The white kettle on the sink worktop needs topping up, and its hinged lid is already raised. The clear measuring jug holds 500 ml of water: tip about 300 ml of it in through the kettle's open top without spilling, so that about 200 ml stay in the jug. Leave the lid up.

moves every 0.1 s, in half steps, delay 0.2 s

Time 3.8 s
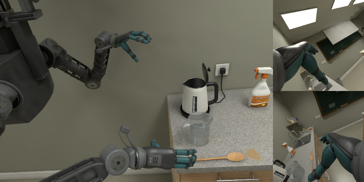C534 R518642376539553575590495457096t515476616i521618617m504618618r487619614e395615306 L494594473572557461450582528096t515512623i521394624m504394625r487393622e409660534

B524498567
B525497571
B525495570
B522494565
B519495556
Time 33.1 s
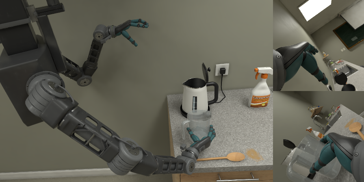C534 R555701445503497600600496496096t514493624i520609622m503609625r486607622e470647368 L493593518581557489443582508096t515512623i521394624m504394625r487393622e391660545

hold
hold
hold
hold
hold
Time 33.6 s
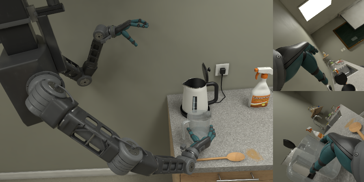C534 R555701445503497600600496496096t514493624i521608623m503608625r486606622e470647368 L493594518581557489443582508096t515512623i521394624m504394625r487393622e391660545

hold
hold
hold
hold
hold
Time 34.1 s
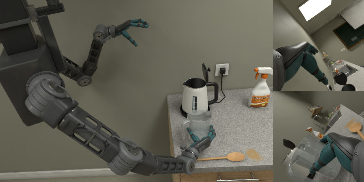C534 R555701445503497600600496496096t514493624i521608623m503608625r486606622e470647368 L493594518581557489443582508096t515512623i521394624m504394625r487393622e391660545

Rt499537502i499488503
hold
hold
hold
hold
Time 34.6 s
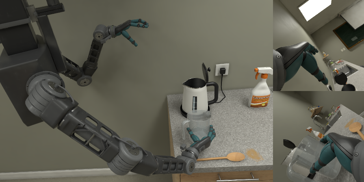C534 R555701445503497600600496496096t513493624i520608623m503608625r486606622e470647368 L493593518581557489443582508096t515512623i521394624m504394625r487393622e391660545

hold
hold
hold
hold
hold
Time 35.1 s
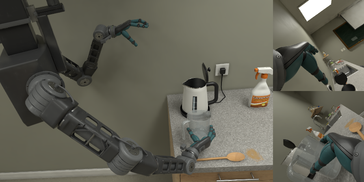C534 R555701445503497600600496496096t513493624i520608623m503608625r486606622e470647368 L493593518581557489443582508096t515512623i521394624m504394625r487393622e391660545

hold
hold
hold
hold
hold
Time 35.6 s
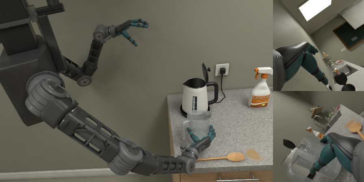C534 R555701445503497600600496496096t513493624i520608622m503608625r486606622e470647368 L493593518581557489443582508096t515512623i521394624m504394625r487393622e391660545

Rt501538502
hold
hold
hold
hold
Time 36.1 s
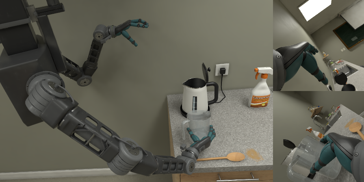C534 R555701445503497600600496496096t513493624i520608623m503608625r486606622e470647368 L493593518581557489443582508096t515512623i521394624m504394625r487393622e391660545

hold
hold
hold
hold
hold
